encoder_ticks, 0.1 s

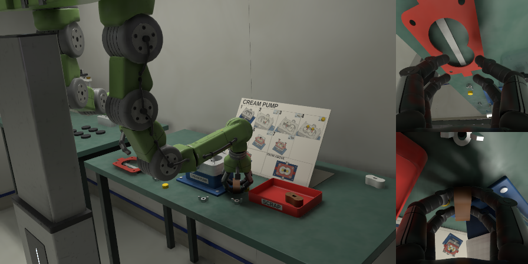R joints 3 -9 19 88 165 103 12, 488 -146 877, 23 28 -93, -68 73 5, 20, tips 18 -17 146, 18 19 146, -18 19 146, -18 -18 146. L joints 36 -5 62 33 140 138 -109, 414 375 926, -14 -35 -93, 93 -37 1, 40, tips 18 28 147, 18 -28 146, -18 -28 147, -18 28 146. Torso joints 841. Base. Camera -457 -998 1465, 65 71 -29, 72 -69 -7
2086,1950,2265,3050,3925,3224,2188,20,18,-17,146,18,19,146,-18,19,146,-18,-18,146,2457,1995,2748,2421,3638,3622,810,40,18,28,147,18,-28,146,-18,-28,147,-18,28,146,841,0,0,2048

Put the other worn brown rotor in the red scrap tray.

2087,1948,2270,3055,3921,3233,2185,6,18,-5,142,18,1,140,-18,2,140,-18,-2,140,2458,1994,2749,2421,3638,3622,810,40,18,28,147,18,-28,147,-18,-28,147,-18,28,146,841,0,0,2048
